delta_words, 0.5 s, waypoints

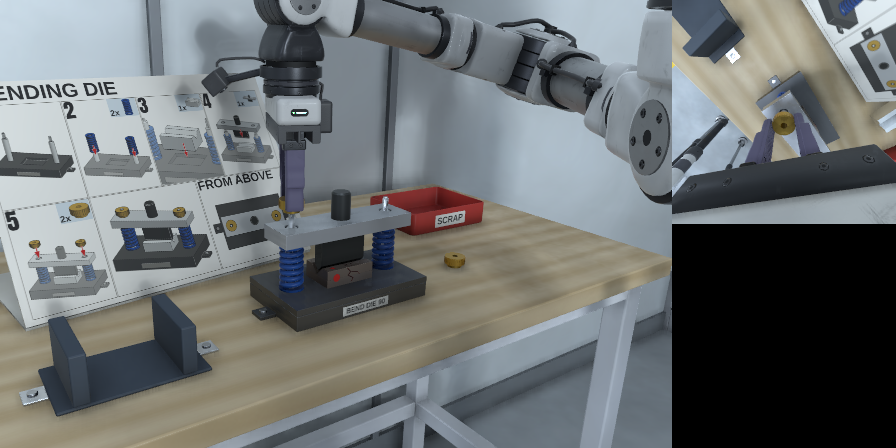R -48 195 707, 1 100 0, -22 0 97, 29. Base. Camera 1061, 1 31 95, 100 -2 0

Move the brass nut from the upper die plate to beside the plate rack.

R left 80 up 1 near 18 cw 23 close 13
